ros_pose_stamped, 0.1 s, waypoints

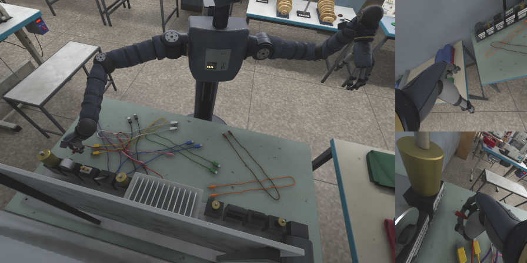R 484 -695 28, 23 -11 -97, -45 -89 0, 2, tips 18 34 106, 19 57 107, 7 45 63, -10 43 56, -22 42 51. L 354 497 376, 0 0 -100, -100 0 0, 96, tips 15 12 123, 21 -106 124, 4 -106 125, -13 -107 122, -28 -104 102. Base. Camera 954 -179 862, -57 8 -82, 6 100 5
right_pose: {position: {x: 0.4839, y: -0.6950, z: 0.0275}, orientation: {x: 0.964, y: -0.230, z: 0.127, w: 0.029}}
right_gripper: {position: 0.0017}
right_thumb: {thumb_x: 0.0185, thumb_y: 0.0342, thumb_z: 0.1060}
right_index: {index_x: 0.0186, index_y: 0.0566, index_z: 0.1072}
right_middle: {middle_x: 0.0067, middle_y: 0.0451, middle_z: 0.0627}
right_ring: {ring_x: -0.0098, ring_y: 0.0433, ring_z: 0.0560}
right_little: {little_x: -0.0217, little_y: 0.0416, little_z: 0.0506}
left_pose: {position: {x: 0.3542, y: 0.4972, z: 0.3757}, orientation: {x: 0.707, y: -0.707, z: 0.000, w: 0.000}}
left_gripper: {position: 0.0960}
left_thumb: {thumb_x: 0.0150, thumb_y: 0.0120, thumb_z: 0.1231}
left_index: {index_x: 0.0211, index_y: -0.1057, index_z: 0.1242}
left_middle: {middle_x: 0.0040, middle_y: -0.1062, middle_z: 0.1253}
left_ring: {ring_x: -0.0126, ring_y: -0.1069, ring_z: 0.1215}
left_little: {little_x: -0.0282, little_y: -0.1044, little_z: 0.1022}
base: {forward: 0.0000, left: 0.0000, turn_left: 0.000}

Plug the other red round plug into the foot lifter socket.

right_pose: {position: {x: 0.4826, y: -0.7008, z: 0.0275}, orientation: {x: 0.963, y: -0.234, z: 0.128, w: 0.029}}
right_gripper: {position: 0.0004}
right_thumb: {thumb_x: 0.0188, thumb_y: 0.0429, thumb_z: 0.1015}
right_index: {index_x: 0.0196, index_y: 0.0493, index_z: 0.1032}
right_middle: {middle_x: 0.0067, middle_y: 0.0451, middle_z: 0.0621}
right_ring: {ring_x: -0.0100, ring_y: 0.0432, ring_z: 0.0551}
right_little: {little_x: -0.0218, little_y: 0.0421, little_z: 0.0502}
left_pose: {position: {x: 0.3542, y: 0.4973, z: 0.3757}, orientation: {x: 0.707, y: -0.707, z: 0.000, w: 0.000}}
base: {forward: 0.0000, left: 0.0000, turn_left: -0.001}
